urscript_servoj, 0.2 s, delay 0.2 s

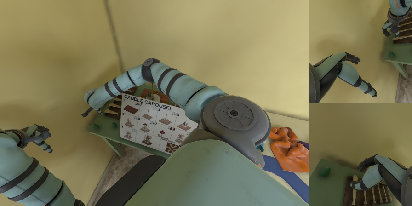R joints 82 30 -96 78 65 -61 98, 571 -46 134, -1 -1 -100, 100 8 -1, 38, tips 13 14 105, 20 64 105, 5 64 105. L joints 29 -8 -1 126 51 -152 66, 441 155 264, 0 0 -100, -100 0 0, 81, tips 13 10 103, 18 -89 104, 3 -90 105. Torso joints 341. Base. Head -41 49. Camera 73 -52 667, 46 -43 -77, -66 -75 3
servoj([1.4355, 0.5269, -1.6690, 1.3612, 1.1408, -1.0730, 1.7182]) # right
rq_move(135) # right
set_thumb([0.013, 0.014, 0.105]) # right
set_index([0.020, 0.064, 0.105]) # right
set_middle([0.005, 0.064, 0.105]) # right
servoj([0.5078, -0.1339, -0.0229, 2.1986, 0.8904, -2.6562, 1.1496]) # left
rq_move(0) # left
set_thumb([0.013, 0.010, 0.103]) # left
set_index([0.018, -0.089, 0.104]) # left
set_middle([0.003, -0.090, 0.105]) # left
set_torso([0.341])
set_base([0.000, 0.000, 0.0000])
set_head([-0.7189, 0.8502])

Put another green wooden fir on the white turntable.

servoj([1.3784, 0.2791, -1.6676, 1.1624, 1.1092, -1.2172, 1.9736]) # right
rq_move(137) # right
servoj([0.5064, -0.1316, -0.0251, 2.1971, 0.8896, -2.6521, 1.1498]) # left
set_base([0.000, 0.000, 0.0001])
